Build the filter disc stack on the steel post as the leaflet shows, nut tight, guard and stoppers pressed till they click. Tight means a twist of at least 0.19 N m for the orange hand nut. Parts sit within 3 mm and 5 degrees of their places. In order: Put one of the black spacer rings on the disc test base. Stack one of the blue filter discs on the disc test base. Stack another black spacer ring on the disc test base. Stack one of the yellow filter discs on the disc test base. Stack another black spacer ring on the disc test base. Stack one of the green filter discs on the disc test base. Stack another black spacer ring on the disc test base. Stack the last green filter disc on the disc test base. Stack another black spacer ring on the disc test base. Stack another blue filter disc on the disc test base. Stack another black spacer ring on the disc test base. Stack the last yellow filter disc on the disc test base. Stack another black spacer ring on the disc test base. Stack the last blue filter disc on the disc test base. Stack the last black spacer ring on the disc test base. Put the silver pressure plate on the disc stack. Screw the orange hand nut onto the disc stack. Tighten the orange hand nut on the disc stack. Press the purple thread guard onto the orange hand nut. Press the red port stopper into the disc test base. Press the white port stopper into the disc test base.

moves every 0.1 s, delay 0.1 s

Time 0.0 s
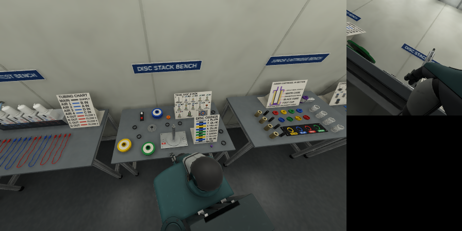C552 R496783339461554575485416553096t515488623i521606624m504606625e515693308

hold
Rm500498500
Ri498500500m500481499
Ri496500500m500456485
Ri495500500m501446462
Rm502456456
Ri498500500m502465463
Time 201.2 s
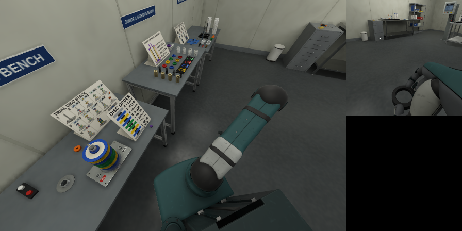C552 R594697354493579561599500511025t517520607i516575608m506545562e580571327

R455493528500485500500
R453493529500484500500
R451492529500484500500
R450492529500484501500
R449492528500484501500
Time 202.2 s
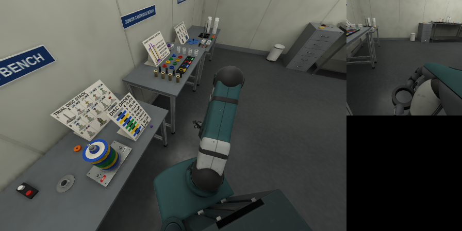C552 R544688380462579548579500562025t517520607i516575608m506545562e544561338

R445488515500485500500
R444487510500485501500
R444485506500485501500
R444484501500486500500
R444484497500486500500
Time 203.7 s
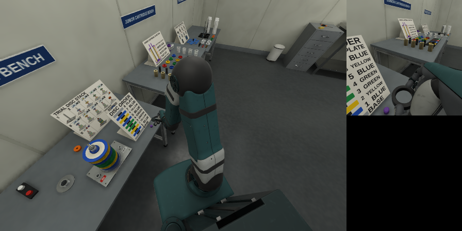C552 R463663367440579509514500599025t517519607i516575607m506545562e509540309

R451482471500486501500
R452483470500486501500
R453483469499486500500
R453483468499487500500
R453483467500487501500
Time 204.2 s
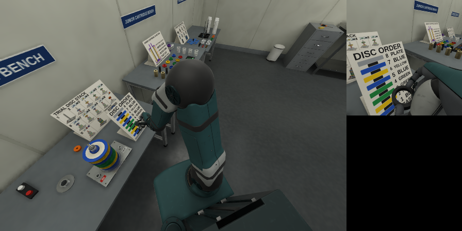C552 R440654352439579494490500599025t517519607i516575607m506545562e507537298

R454484467500487501500
R454484466500487500500
R454484466499488500500
R455484465499488500500
R455484465500488501500
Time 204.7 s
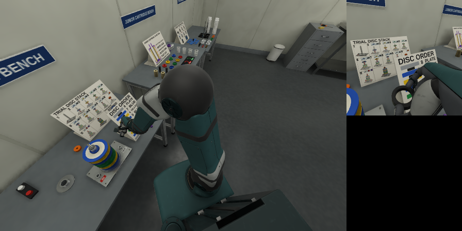C552 R417646335442579480468500595025t517519607i516574607m506545562e504536291

R455484464500489501500
R456484464499489500500
R456484464499490500500
R458487465500490501500
R466501471500492501500
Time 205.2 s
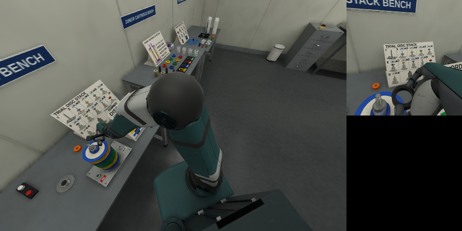C552 R397639319446579470452500588025t517519607i516574607m506545562e500537287

R475515479500495500500
R487524489
R495526496500499501500
R500524499
R501521499500500500500
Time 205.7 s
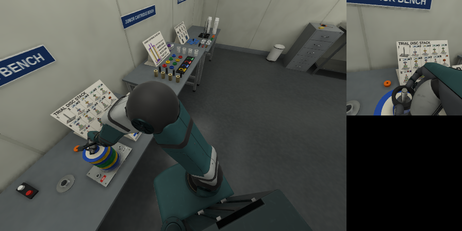C552 R388649312448579467446500584025t517519607i516574607m506545562e488543288

R500519500
R501518500
R501511500
hold
hold
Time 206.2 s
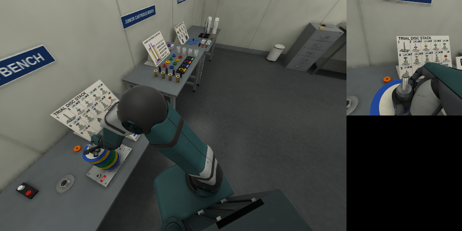C552 R389656312448579467446500584025t517520607i516575607m506545562e484546290

hold
R501499500t500503499i500496499
R501498500t500499500i500499500
R500496500t499498501i500502500
R502493500t499496503i499504502
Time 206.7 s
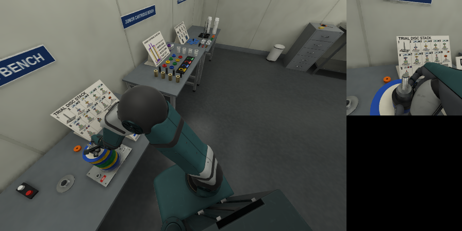C552 R389655312448579467446500584027t517518607i516576608m506545562e484545290

R508484504500501500500t498494505i499506506m500499503
R513473508500503500500t499494504i499506507m500499506
R510464508500502501500i500503503m500500507
R502463503501500502500i500499500m500500506
R482470493502497502500i500499499m500500505
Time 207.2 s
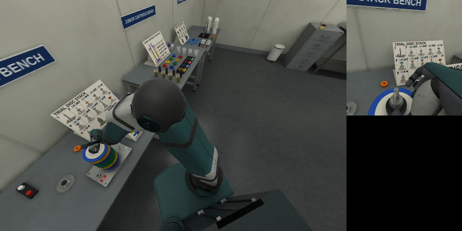C552 R392641314446578469448499585036t515511612i515583614m506544570e495539287

R465482483501494502500m500500504
R457500477500493501500
R457513474499494500500t500501499i500499499
R459521474499494499500
R459525475499494499500
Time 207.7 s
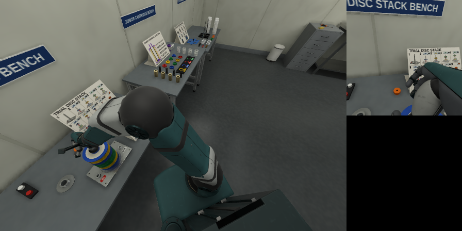C552 R372641303450578463439498579035t515512611i515581612m506544574e483545286

R459526475499495498500
R458525475499495498500
R458524476499495498500
R458524477500495498500
R460527478500495499500
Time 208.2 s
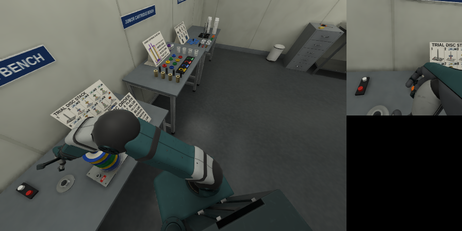C552 R350654290457580458432502573035t515512611i515581612m506544574e465561284

R463532480500496500500
R468539483500497500500
R473545487500498501500
R479549491
R484551493500499502500
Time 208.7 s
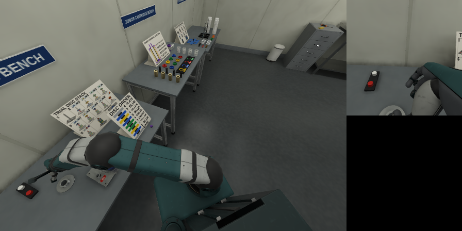C552 R334675281460580455428503569035t515512611i515581612m506544574e451584281

R487552495500499502500
R489552497500499502500
R492546499500500503500
R496537500
R499521500
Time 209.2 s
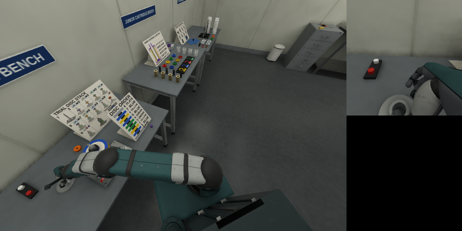C552 R329697279459579455427501568035t515512611i515581612m506544574e445604281

hold
hold
R500500501
hold
hold
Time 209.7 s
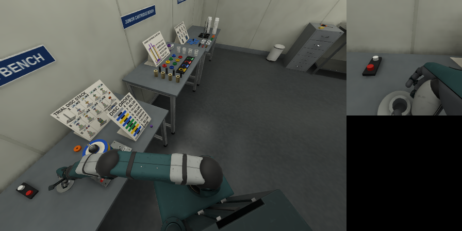C552 R329701279458579455427500568035t515512611i515581612m506544574e445609281

R499510500
R498520499
R497524498
R497520497t500502498i500499498
R499513498500500501500t500503500i500497499
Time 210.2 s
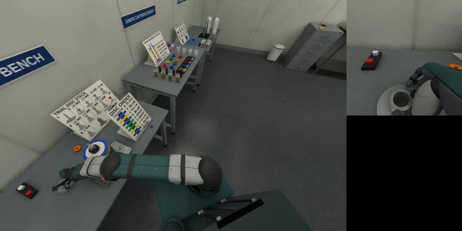C552 R328709279458579455427500568034t515513611i515581612m506544574e444619280

R500506500t501503496i501497496
R500504500t501505500i501495499m500499500
R500505500t501511498i502489497m500500498
Rt501515498i502486497m500500497
Rt500499497i500503498m500500503
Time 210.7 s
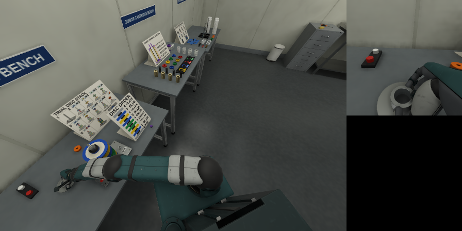C552 R327711279458579455427500568026t516518609i516574609m506544571e444621280

Rt500500499i501495497
Rt500508498i502488495m500500501
Rt501516497i503482493m500501498
Rt501519496i503481492m500500497
R501501498t502520495i504480492m500500497
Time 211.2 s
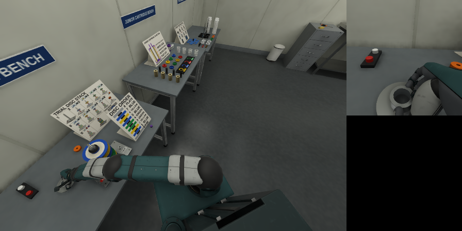C552 R327711279458579455427500568026t516517608i517573607m506544569e444621280

R502491499t502520494m500500497
R503477499t502520493i503480492m500500497
R508461498500499500500m500500497
R514453495
R515455495t502519493i503482492m500501498
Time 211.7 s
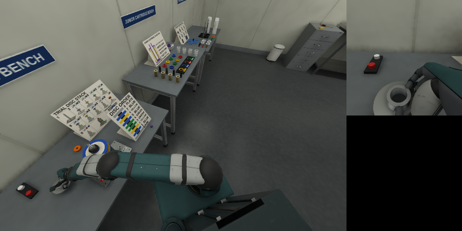C552 R330700278458579455426500568024t516518609i517571608m507543565e445610280

R513464497t502517494i503484493
R508480498t502514494i503485494
R503492499t502513495i502487495m500501499
Rt501512495i502488495
Rt501511496i502488496
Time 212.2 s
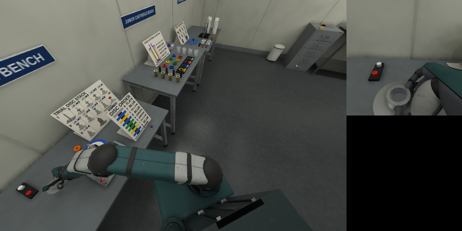C552 R334688277458579455426500568025t517518609i517571608m506545563e448593280

R500501500i502489496
R496512502t501510496
R492524505500500500500t500510496
R490533507500501500500
R490536508
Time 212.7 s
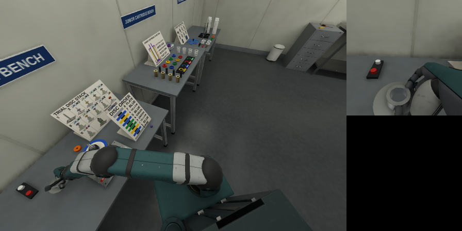C552 R331697278459579455427500568025t517518608i517571608m506545563e446603280

R493532506
R496527504
R499521502
R500517502
R500510501
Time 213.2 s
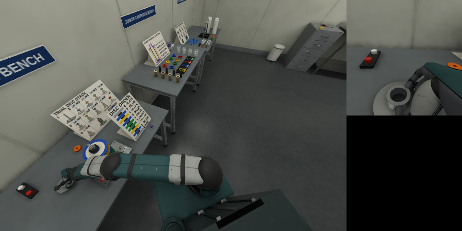C552 R329710280458579455427500568025t516518608i517571608m506545563e444618281

hold
hold
R501501500t500508497i501492497
R501500500t500503499i500497499
R501498500t500499500i500501500
R501495501t498497500i500503500
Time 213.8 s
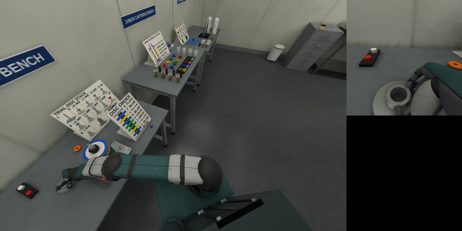C552 R329711280458579455427500568025t516518608i517571608m506545563e444618281

R505485505500501500500t498494501i499505500
R509476510500502500500t499492506i498511506m500499505
R509472509t500496503i499509505m500498507
R505476504t501500501i500504502m500498508
R495488493500499500500i500500499m500500506
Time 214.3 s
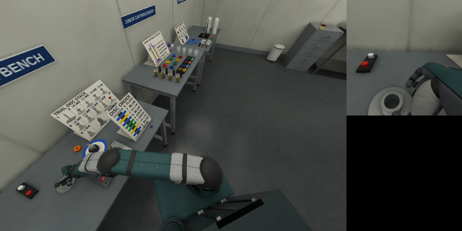C552 R332701283457579456428500570037t515510612i515582613m506543568e445605282

R488501486500498500500m500500504
R490505489
hold
R500499499m500500501
hold
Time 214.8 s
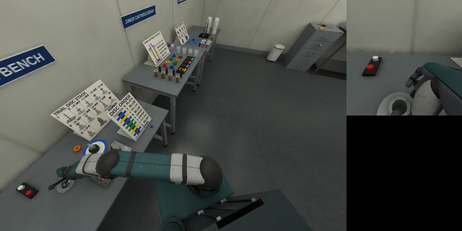C552 R329701279458579455427500568035t516512612i515582612m506543573e445609281

Rt499500499
hold
R500506500
R500517498
R499524497500499500500
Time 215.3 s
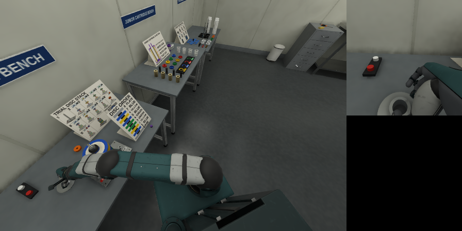C552 R328702279458579455427500568035t515512611i515582612m506543574e444612281

R498523497
R498516498t500502500i500498500
R500509499t501505500i501494499m500500498
R500504500t500503500i500497500m500501500
R501505500t501509499i501492498m500500499
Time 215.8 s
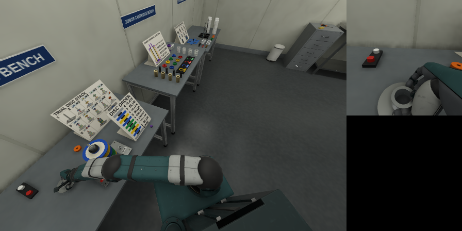C552 R328710278458579455426500568030t515515611i516578612m506543573e444620280

R501505500t501515497i502486496m500500497
Rt502518495i503484494m500500497
Rt501516496i502487496m500500497
Rt501520490i503484490m500500497
Rt501521490i503483490m500500497
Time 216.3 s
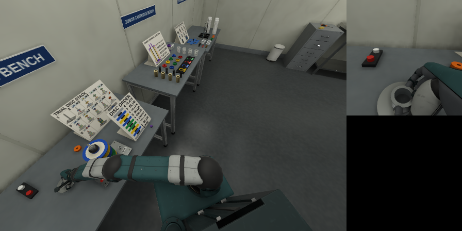C552 R328711278458579455426499568025t517518610i516573610m507544569e444620280

R500501499m500500497
R501492499m500500497
R502481499
R504468497t502516494i503485493
R507463496t501514496i502486494
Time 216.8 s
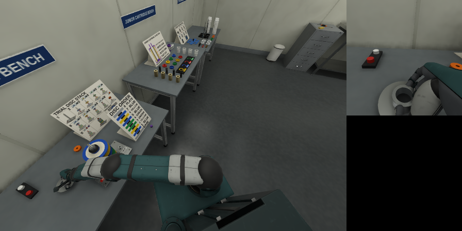C552 R328708278458579455426500568024t516520607i516574609m506545563e445616280

R508465497
R508472498t502516495i503484493
R505484498
Rt502519494i503483492
R500499499i503482492
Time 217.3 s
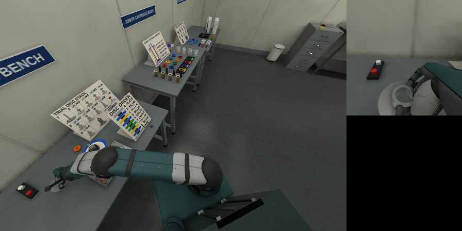C552 R332693277458579455426500568025t516519607i516574608m507545563e446599280

hold
hold
hold
R508485505
R517470509500501500500
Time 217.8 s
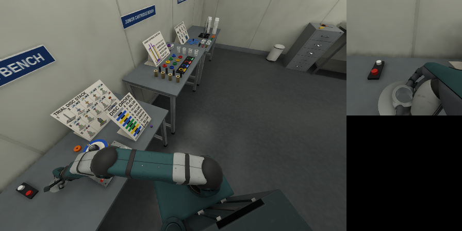C552 R332693277458579455426500568025t515519607i516574608m507545563e447597280

R523458513500502500500
R525456515500502500500
R525455516500503499500
R527454516500503499500
R528454517500503500500
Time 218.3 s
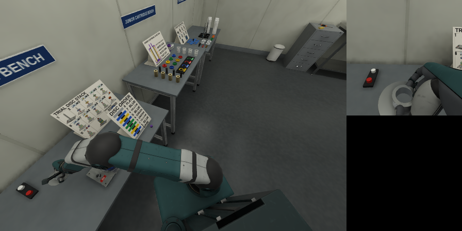C552 R344671284456579456429500571025t515519607i516574608m507545563e457572283

R528456518500503500500
R528458520500504499500
R529459522500504499500
R531461525500505499500
R532463525500505500500
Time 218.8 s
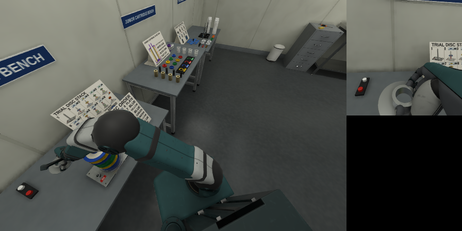C552 R357651294454579459434500575025t515519607i516574608m507545563e470556285

R532463525500505500500
R534465524500505499500
R540475523500506499500
R545486522500506500500
R543497518500505500500
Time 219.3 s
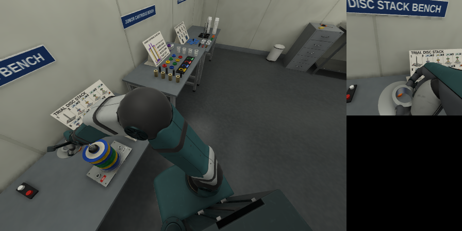C552 R377634307449578464442500582024t515519607i516574608m507545563e492540286

R535502513500504499500
R520503508
hold
hold
hold
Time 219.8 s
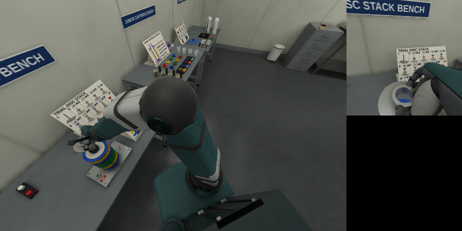C552 R388634312448579467446500584024t515519607i516574608m507545563e497538285

R501513500500500500500
R501527500
R500534501
R499532501
R501526500
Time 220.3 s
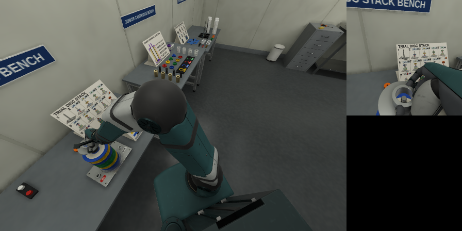C552 R388645312448579467446500584024t515519607i516574608m507545563e490542288

R501519500
R501510500
hold
hold
hold
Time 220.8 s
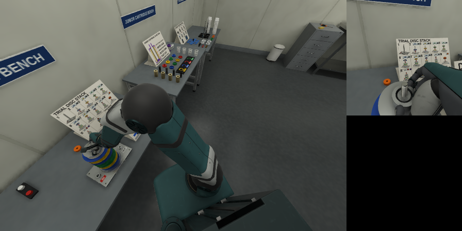C552 R388651312448579467446500584025t515519607i516574608m506545563e486544289

R500500500t503517495i503484493
R500499500t501508498i501492497
R500497500t500499500i500501500
R501493501t498498501i500503500
R507484504500501500500t499495503i500504500
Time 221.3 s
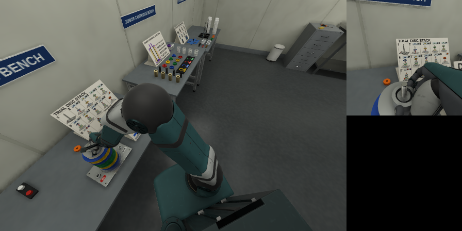C552 R388650312448579467446500584027t515518608i516576608m507545563e487543289

R513474508500502500500t498492508i499508506m500499504
R514467511501502499500t500494504i499506505m500499507
R509463512503500498500m500499507
R498464512507496496500t501500499m500500506
R488466512510492495500i500499500m500500504
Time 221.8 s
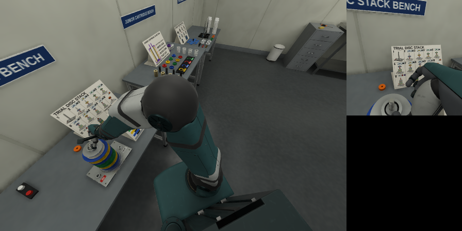C552 R392634318450582471446497584037t515511613i515583613m507543571e499537286

R484472510510491494500m500500503
R487479507508493495500
R493488504504496498500
hold
hold
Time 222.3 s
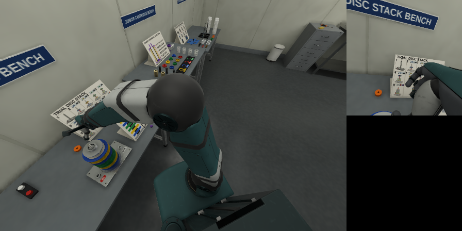C552 R388625321458588476438492578036t515511613i515582613m506543574e500537286

R500500500500500500500
hold
B501500501
B509500509
B523500524
B538501541
R498501502 B549502553
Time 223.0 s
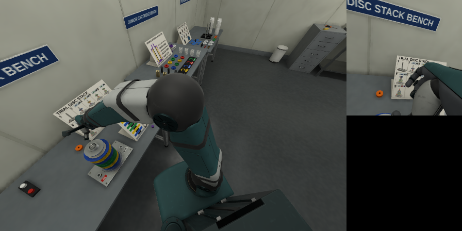C552 R387625321458588476438491578036t515511613i515582613m506543574e498537289

B555503559
R499500499 B555503558
B549502550
B537501538
B521501522
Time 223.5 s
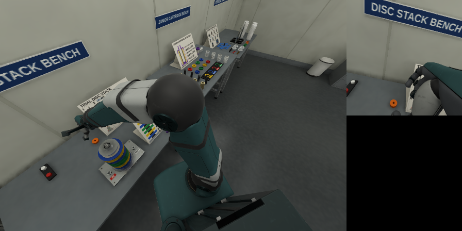C552 R387625321458588476437492578036t515511613i515582613m506543574e499537287

R502499498
R502499499
hold
R500500501
hold
